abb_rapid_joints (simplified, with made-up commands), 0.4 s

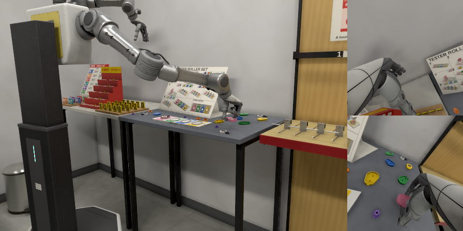R joints -16 57 12 79 61 -41 10, 396 -785 895, 6 11 -99, 87 -49 0, 21, tips 15 25 122, 17 75 123, 7 48 68, -11 46 60. L joints 114 37 -89 78 -95 72 -112, 674 -41 1348, 0 0 -100, -100 0 0, 104, tips 9 10 133, 25 -112 135, 7 -113 135, -11 -113 131. Torso joints 892. Base. Camera -933 -1251 1196, 84 51 -19, 51 -86 -3
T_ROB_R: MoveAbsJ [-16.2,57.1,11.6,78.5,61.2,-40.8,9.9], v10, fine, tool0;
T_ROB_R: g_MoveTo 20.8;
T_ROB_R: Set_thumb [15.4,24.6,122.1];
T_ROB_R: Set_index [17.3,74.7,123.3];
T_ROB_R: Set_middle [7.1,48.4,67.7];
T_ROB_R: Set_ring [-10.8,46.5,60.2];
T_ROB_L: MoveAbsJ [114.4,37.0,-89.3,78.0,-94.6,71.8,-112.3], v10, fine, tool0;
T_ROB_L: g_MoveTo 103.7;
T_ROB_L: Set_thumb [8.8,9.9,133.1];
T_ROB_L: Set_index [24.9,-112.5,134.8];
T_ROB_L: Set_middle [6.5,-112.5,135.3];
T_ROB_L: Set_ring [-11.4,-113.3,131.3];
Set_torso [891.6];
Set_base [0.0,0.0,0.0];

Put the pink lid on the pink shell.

T_ROB_R: MoveAbsJ [-20.7,51.7,14.6,92.0,43.3,-46.9,30.0], v150, fine, tool0;
T_ROB_R: g_MoveTo 5.6;
T_ROB_R: Set_thumb [15.4,33.5,119.9];
T_ROB_R: Set_index [18.4,66.4,121.1];
T_ROB_R: Set_middle [7.1,48.4,67.6];
T_ROB_R: Set_ring [-10.8,45.7,60.7];
T_ROB_L: MoveAbsJ [114.4,37.0,-89.3,77.9,-94.6,71.8,-112.3], v10, fine, tool0;
